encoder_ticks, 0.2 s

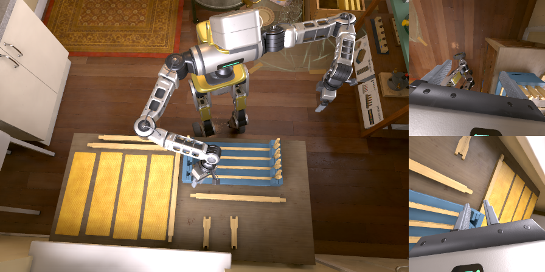R joints 86 44 -95 100 -125 97 36, 513 -284 151, 29 -47 -84, 27 -80 54, 30. L joints 119 85 -104 122 -80 101 -82, 328 360 251, 0 0 -100, 87 -50 0, 110. Torso joints 449. Base. Camera 701 -254 1293, -33 6 -94, 29 96 -5
3025,2547,963,3185,630,3147,2457,30,3403,3012,859,3433,1138,3196,1113,110,449,0,0,2048

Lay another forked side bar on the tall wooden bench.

3021,2592,1008,3234,705,3176,2527,30,3403,3012,859,3433,1138,3196,1113,110,449,0,0,2048
